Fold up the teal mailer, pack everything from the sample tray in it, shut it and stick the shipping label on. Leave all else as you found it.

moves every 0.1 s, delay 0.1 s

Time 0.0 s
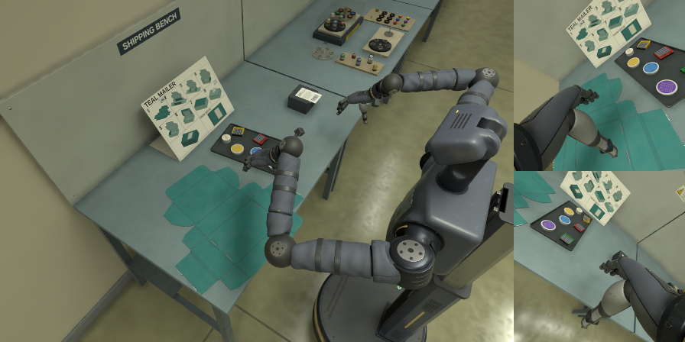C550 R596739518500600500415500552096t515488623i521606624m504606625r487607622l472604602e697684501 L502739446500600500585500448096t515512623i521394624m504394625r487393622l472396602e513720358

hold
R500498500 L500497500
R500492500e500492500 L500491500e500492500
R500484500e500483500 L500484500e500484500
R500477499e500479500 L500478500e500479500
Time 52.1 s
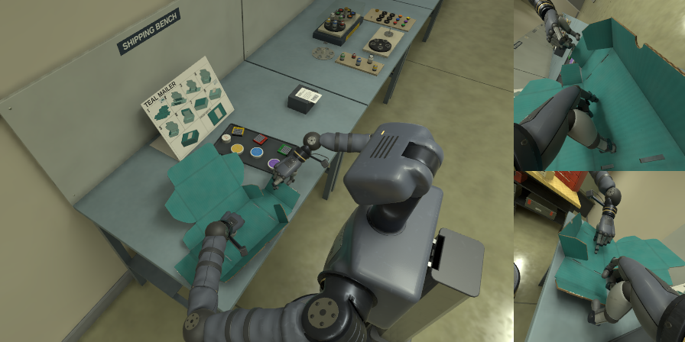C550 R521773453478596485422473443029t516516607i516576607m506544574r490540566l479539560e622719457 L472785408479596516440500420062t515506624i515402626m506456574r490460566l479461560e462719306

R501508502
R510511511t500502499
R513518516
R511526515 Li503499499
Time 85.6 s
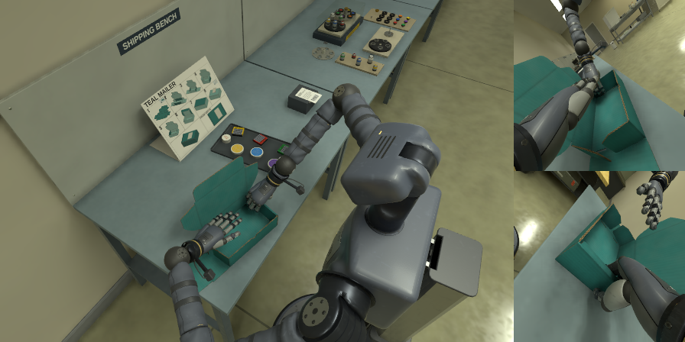C550 R498782436482597518429500429003t515542620i522560624m504560623r488560621l472562609e571681477 L469762390511595530443530423029t555396574i527356597m504347602r482355598l461380589e466725282

L534484521499486520500
L534490521499487517500
L528492519500491512500
L521494516501495506500
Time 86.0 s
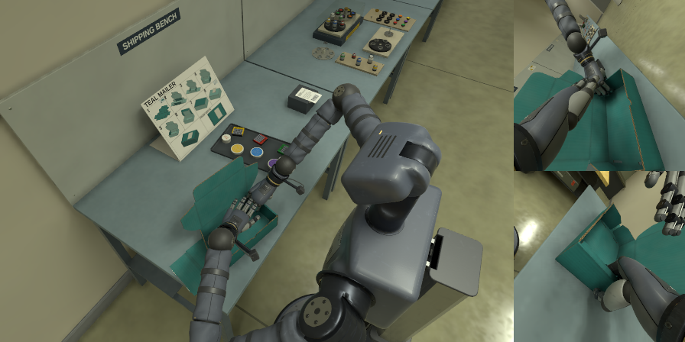C550 R498782436482597518429500429003t515542620i522560624m504560623r488560621l472562609e571681477 L482755398478594527454514412029t555396574i527356597m504347602r482355598l461380589e465725290

L512498509
Rt504524488r500496499 L504499503
hold
L499501501
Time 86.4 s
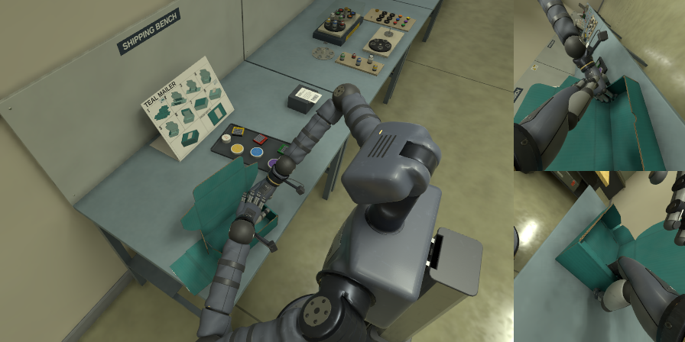C550 R498782436482597518429500429003t515542620i522560624m504560623r488560621l472562609e571681477 L487753401474593527456513411029t555396574i527356597m504347602r482355598l461380589e466727293

hold
Lt502502502i498506507m500504504
Lt501512509i492533525m499534521r501516513l500501501
Lt495526513i490565531m500584515r503562522l503531516
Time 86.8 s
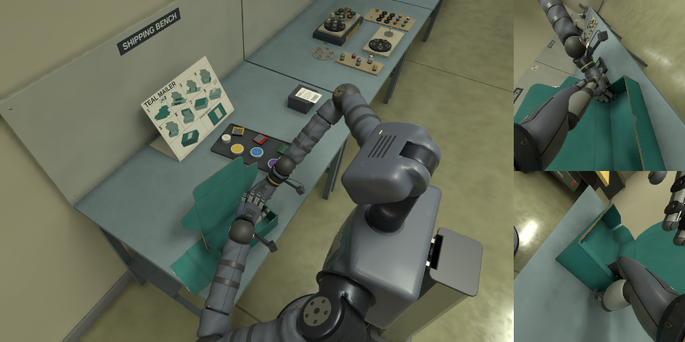C550 R498782436482597518429500429003t514542620i522560624m504560623r488560621l472562609e571681477 L487753401474593527456513411022t556400578i523367608m504358612r483359602l461380589e467727293

Lt483538510i494581518m502598474r506595493l512569505
Lt471544498i498557504m502566451r507580458l516574472
Lt475534494m502523460r501538450l510545456
Lt485518494i500508498r501508475l506510470
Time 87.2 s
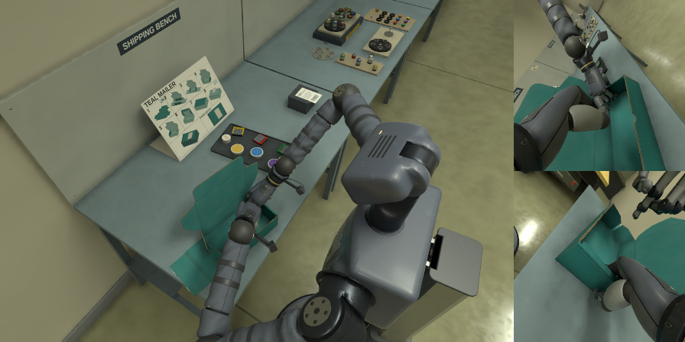C550 R498782436482597518429500429003t514542620i522560624m504560623r488560621l472562609e571681477 L487753401474593527456513411000t530447584i516445626m506456578r489459576l475462572e466727293

Lt493506498i500503499r501501493l503500489
Lt497502499i500504499m500500499r501500496l501500496
L507503508500501498500t498502499i501503499
L518507518501502495500
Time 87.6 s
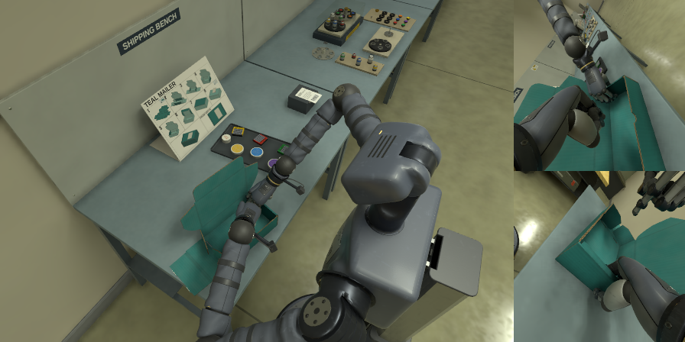C550 R498782436482597518429500429003t514542620i522560624m504560623r488560621l472562609e571681477 L488754402475593527456514411000t522455581i517451625m506456575r490460567l478462560e467728294

L529511527502503489500
L535514533503504485500t499501500
L535514534503504485500i500501500
Rt504523489i498483493r500495498 L532513531502503488500
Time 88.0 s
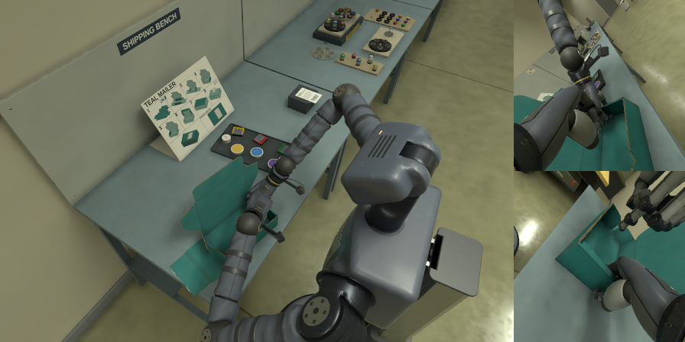C550 R498782436482597518429500429003t514542620i522560624m504560623r488560621l472562609e571681477 L503759416495595531455525415000t521456580i518452625m506456575r491460566l478462560e473734306

L520513519501502493500
L507513507
L500514501
L498514499
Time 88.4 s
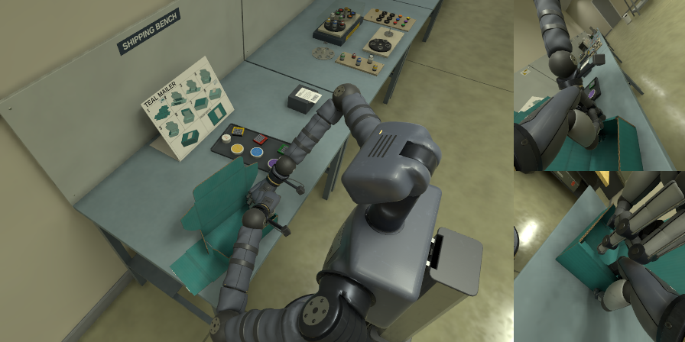C550 R498782436482597518429500429003t514542620i520560624m504560623r487560621l472562609e571681477 L509765420501595532455529416000t521456580i518453624m506456575r491460566l478462560e477737310

L498511499
L498511499
L497513499i499499500
L497516499
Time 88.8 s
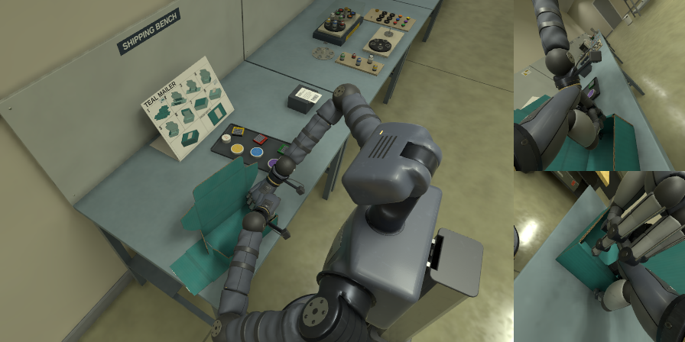C550 R498782436482597518429500429003t514542620i520560624m504560623r487560621l472562609e571681477 L509766420502594533455530416000t521456580i517453624m506456575r491460566l478462560e477737309

R499504502 L496518499
Rt503520491i500485494m500494498r501496499 L496521498498499500500
Rt501509497i500494498m500497499r500498500 L496521498
Rt501500500i499500500m500499500r500499500
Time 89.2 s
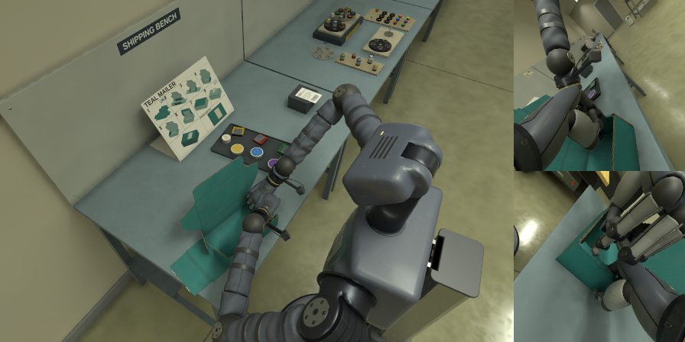C550 R498782436482597518429500429004t513542621i521561624m504561624r487561621l472562609e571681477 L509766420502594535455532417000t521456580i517453624m506456575r491460566l478462560e477738308

Rt501500500i499500500m500499500r500499500 L496521499
Rt500501500
Rt500502499m500499499
Rr500499499 Li500498501
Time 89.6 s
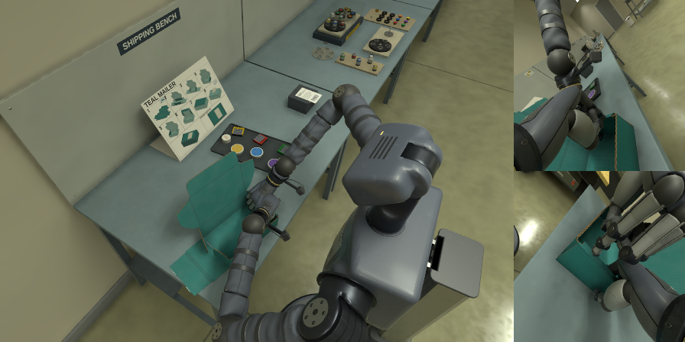C550 R498782436483597518429500429007t513540621i520562625m504561624r487561622l472562609e571682477 L509766420502594535455533417000t521456580i517453624m506456575r491460566l478462560e477738308

Ri500498499
Rt502494502i501501500m500502501r501500500l500499500
Rt502500501i501498500m500501501 Li500499500
Rt503509498i500494499m500498500r500499500 L496518500
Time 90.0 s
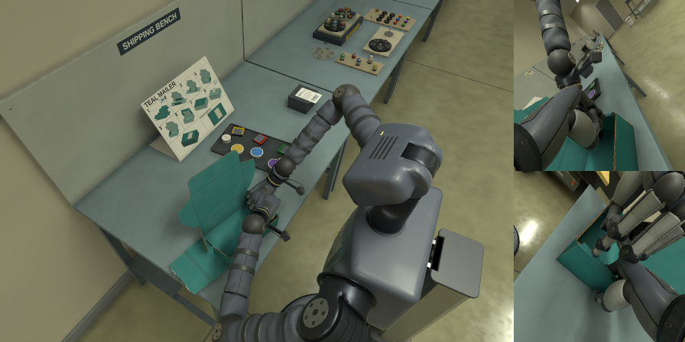C550 R498783436483597518429500429010t515537622i521562625m504563624r488561621l472561609e571682477 L509767420502594535455533417000t521456580i517450625m506456575r491460566l478462560e477738308

Rt502516495i499491498m500496499r500498499 L496515501
Rt501510497i500493498m500497499 L498508501i499497501
Rt501506498i500495498r500499500l500499500 L498499501i499497501
Rt500502499i500498499m500499500 L488486490
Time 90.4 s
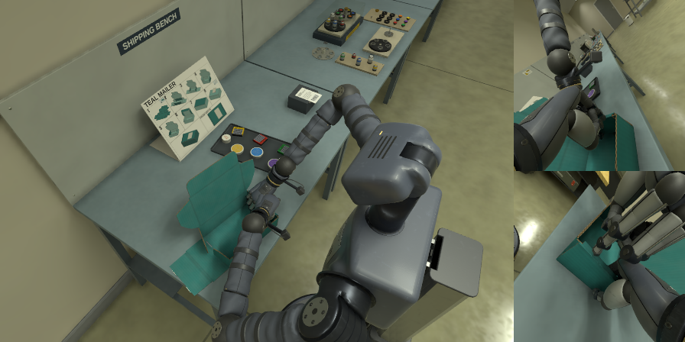C550 R498783436483597517429500429005t516541622i521561625m504561624r488561621l472561609e571682477 L509766420502594533455530416000t521456580i517451625m506456575r491460566l478462560e477738309

Rt500500499i499500500m500501500r500500501l500501500 L475472476499501500500i500499500
R500496500t500499500i500502500m500502500r500502500l500502500 L463473465499502499500i500501500
R499489499t500497500i500503500m500503500r500503500l500504500 L455485461498503498500
R499482498500501500500t500496500i500504500m500504500r500504499l500505500 L452493460498504497500
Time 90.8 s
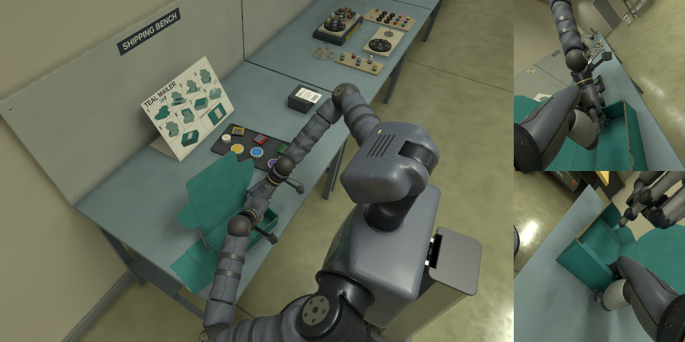C550 R497780436483597517429500429011t515538622i521564625m504564624r487563622l472563609e571679477 L494757407503595531454529416000t521456580i517452624m506456575r491460566l478462560e467729295

R499478497t500490501i500508500m500508500r500508500l500510500 L451495461498504497500
R499476497499501500500t500477501i500518500m500516500r500511500l500513500 L451496462498504498500
R499476498499502499500t500466500i500527499m500518501r500518501l498523499e504483500 L451497461498504498500
R498477497t500465499i500530498m500522501r500523500l499523497e508489501 L451500462498504497500
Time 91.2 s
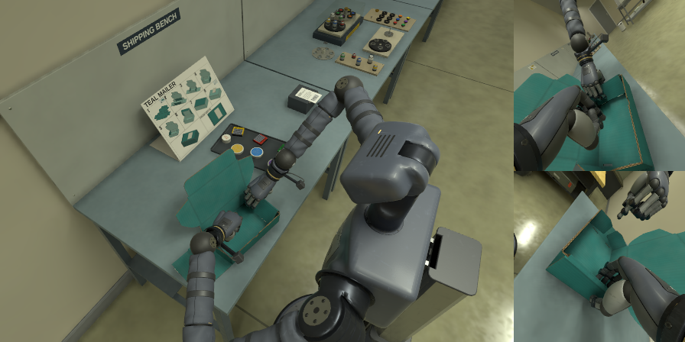C550 R497770435484597517427500431053t515514624i521584625m504580625r487577622l471580610e573672477 L472755390509596528450529418000t521456580i517452625m506456575r491460566l478462560e464721280

R497477494500502499500t500478500i500518500m500519500r500518500l501518495e508493501 L450504463497504497500
R497479491499502499500t500492501i500505501r500515499e507497501 L450512466497504498500
R496481488499502500500l501505498e505501501 L451519468498504498500
R493486484500502500500e498509500 L452525470498504498500
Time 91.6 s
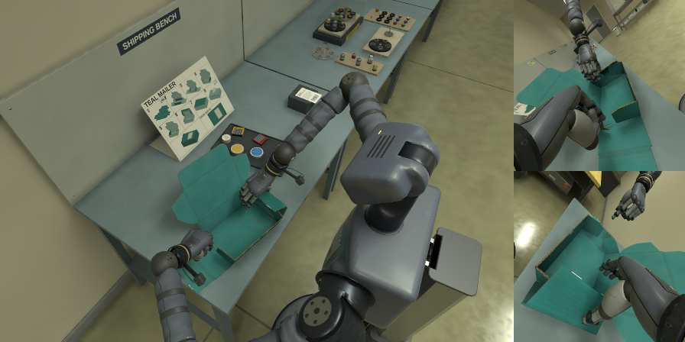C550 R496761431485597516426500433091t515493624i521600625m504599625r487599622l472599605e576671478 L450759374514596525446528421000t521456580i517452625m506456575r491460566l478462560e463718275

R490491481500502499500t500501500e491509500 L454527472498503498500
R488498480499502499500 L461524477499502499500
R486503481499502500500 L471518483499501500500
R486507481 L484510490
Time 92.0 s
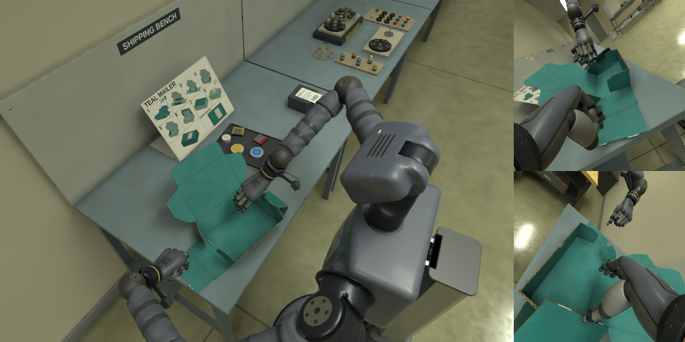C550 R490759423487598516423500436090t515494624i521600625m504599625r487600621l472600605e569675477 L433769364517596523444529422000t521456580i517452625m506456575r491460566l478462560e462718281

R487509483500501500500 L495503497
R490508486500501500500
R492506490
R495504494
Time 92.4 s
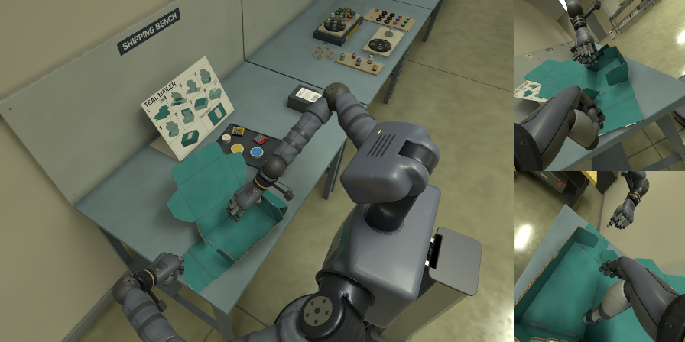C550 R486762417487598516423500437090t515494624i521600625m504599625r487600621l472600605e561680475 L432770363517596522444528422000t521456580i517452625m506456575r491460566l478462560e462718282

hold
hold
hold
hold
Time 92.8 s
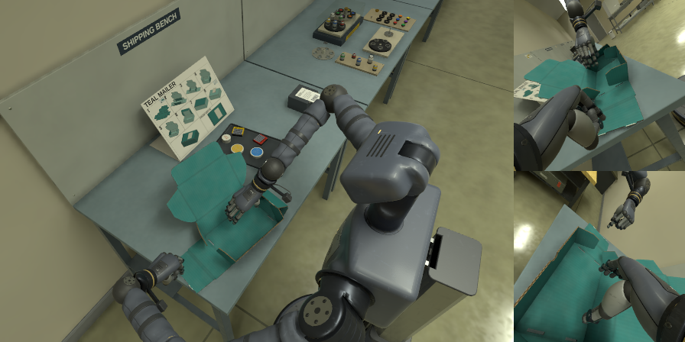C550 R485763416487598516423500437090t515494624i521600625m504599625r487600621l472600605e561680475 L432770363517596522444528422000t521456580i517452625m506456575r491460566l478462560e462718282

L500500499
R501500500 L501500499
hold
hold
hold
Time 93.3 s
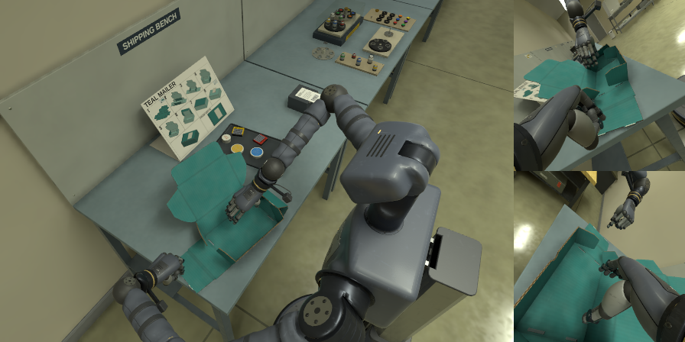C550 R485763416487598516423500437090t515494624i521600625m504599625r487600621l472600605e561680475 L432770363517596522444528422000t521456580i517452625m506456575r491460566l478462560e462718281

Lt500499505i499494502
Lt499505525i498478504
Lt496527541i497458503
Lt495551535i499458499l501499500
Lt496546517i500467495
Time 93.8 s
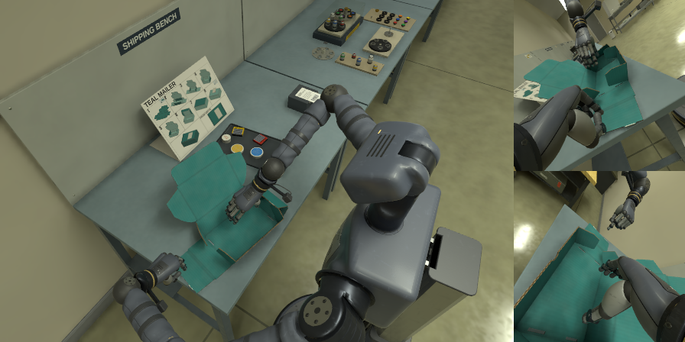C550 R485763416487598516423500437090t515494624i521600625m504599625r487600621l472600605e561680475 L432770363517596522444528422018t518471616i514419629m506456575r491460566l478462560e462718281

Lt498530501
Li500489497
Lt500505499
hold
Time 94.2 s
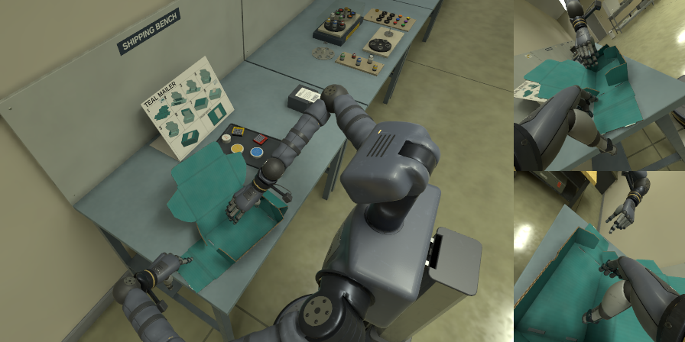C550 R485763416487598516423500437090t515494624i521600625m504599625r487600621l472600605e561680475 L432770363517596522444528422069t515511623i515398625m506456575r491460566l479461560e462718281

R501499500t500498500i500502500m500503500r500502500l500501499
R503497499t500494499i500506499m500508501r500506500l500505497
R505495499500501500500r500506500
R507493498498509499500m500504500r500504500
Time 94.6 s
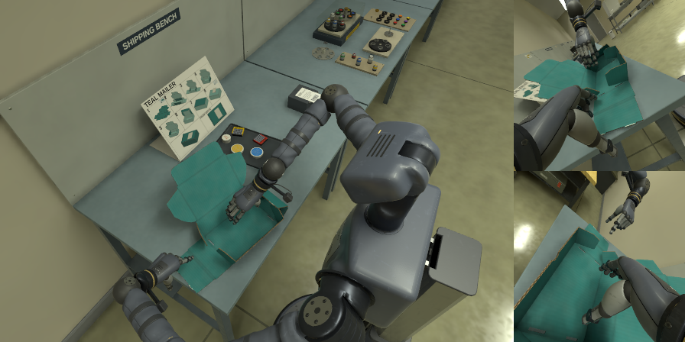C550 R486762416487598516423500437096t515490624i521604625m504605626r487604622l473601604e562680475 L432770363517596522444528422071t515512623i515395624m506456575r491460566l479461560e462718281

R509491497497519498500
R510491497496525498500t500499500e506510501
R510491497495528498500e502510499
R510492496495530497500 L500499499
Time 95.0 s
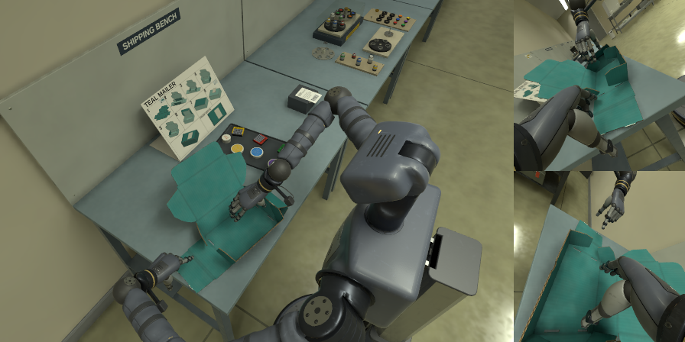C550 R490758415494599514407500462096t515488623i521605625m504607626r487607621l472603603e565685476 L432770363517596522444528422071t515512623i515395624m506456575r491460566l479461560e462718281

R510494494496530497500
R510496493496530497500
R510498492495530497500e483512493
R511499492495530496500e480511491
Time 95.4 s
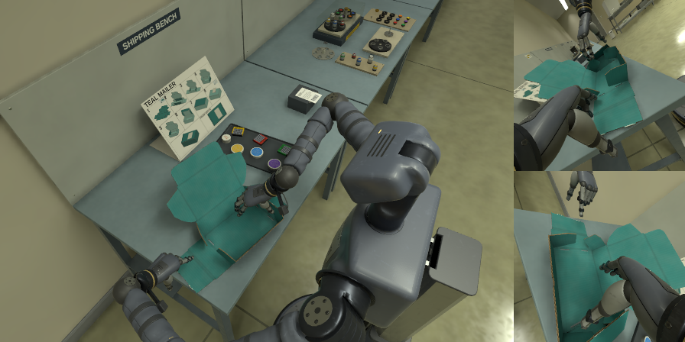C550 R495756412503600507400503508096t515488623i521605625m504607625r487607621l472603603e561691474 L432770363517596522444528422071t515512623i515395624m506456575r491460566l479461560e462718281

R511500492496529496500e479512490
R511501491496529497500e479515488
R511502491496529497500e480516487 L500500500
R511502491496526497500e482514487
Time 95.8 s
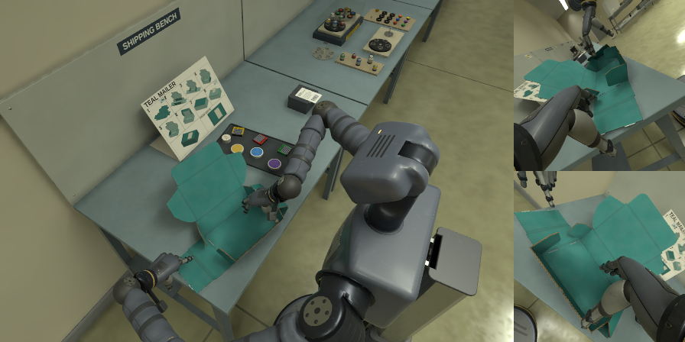C550 R500756408508600497414509550096t515488623i521605625m504607625r487607621l472603603e552697469 L432770363517596522444528422071t515512623i515395624m506456575r491460566l479461560e462718281

R510503491497521497500
R505522490497512496500
R499545490496504496500
R497547492496501496500e500521491
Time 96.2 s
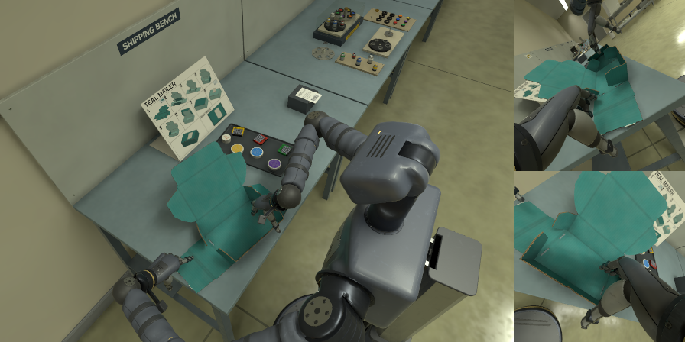C550 R503763403512599489430516570096t515488623i521605625m504607625r487607621l472603603e549706464 L432770363517596522444528422071t515512623i515395624m506456575r491460566l479461560e462718281

R497536495e499514493
R498527497499500499500
R500523499
R500517500
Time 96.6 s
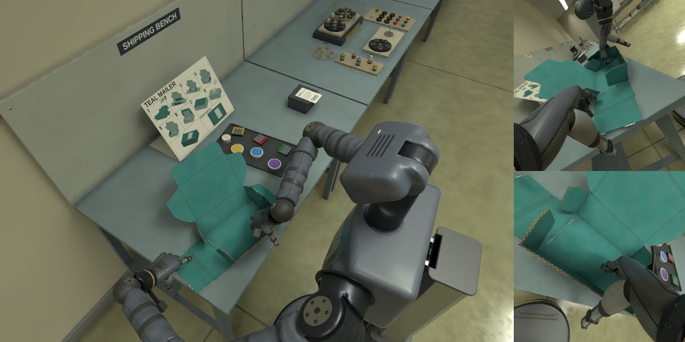C550 R502778401515598485432521570096t515488623i521605625m504607625r487607621l472603603e549711461 L432770363517596522444528422071t515512623i515395624m506456575r491460566l479461560e462718281

R500513500t500504501i500497501m500497500r500497500l500498501
R499508502498499498500t500505501i500498500m501500500r500496500
R498506503494499494500t500510503i500495502m501498501r500493500l500497502
R496505505492500493500t500513503i500494501m501497501r500494500l499498501
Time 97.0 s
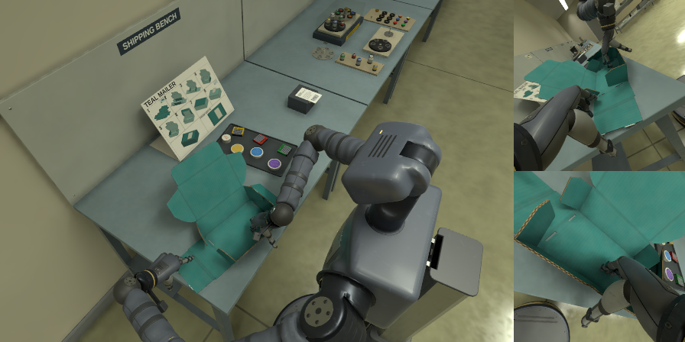C550 R501781402515598485431521570095t515491624i521601626m503603624r487603622l473599605e549712462 L433770363517596522444528422071t515512623i515395624m506456575r491460566l479461560e462718281

R496505505492500492500i500496501
R496506505492500491500t500508501i500497500m501500501r500498500
R496507505492499491500t500507501i500497501m501501501e502495504
R496508506492499491500t500506500i501498500m501500501r500498500l500499501e502494504
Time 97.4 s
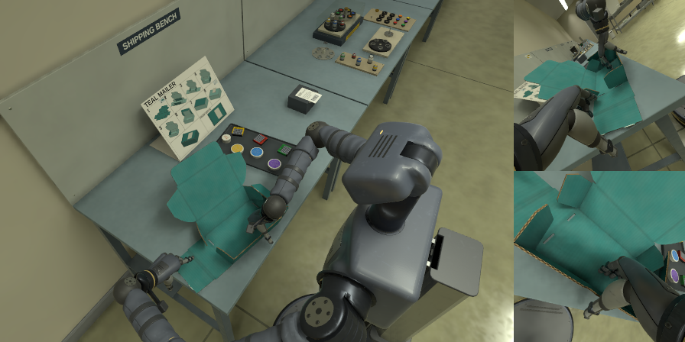C550 R499780404522595477434532568077t515504627i520594627m503597625r487598621l472598606e550709464 L433770363516596522444528422071t515512623i515395624m506456575r491460566l479461560e462718281

R496509506491500491500i501499500r500498500
R497510506491500490500t500503499m500502500r500498500l500498501
R498511505492499490500t500504499i501502499m500502500r500497500l500498501
R499511503494499492500t500505499i501502499m500503500r500496500l500498501
